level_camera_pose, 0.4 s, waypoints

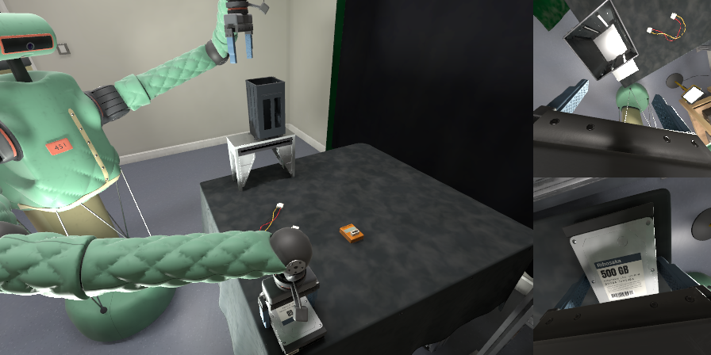R 27 590 340, 0 100 0, -92 0 -39, 110. L -88 100 931, 0 100 0, -37 0 -93, 110. Camera 1325, -2 53 85, 100 5 0
R507648335500600500408500461110 L478525483500600500463500407110

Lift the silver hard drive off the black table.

R506647335
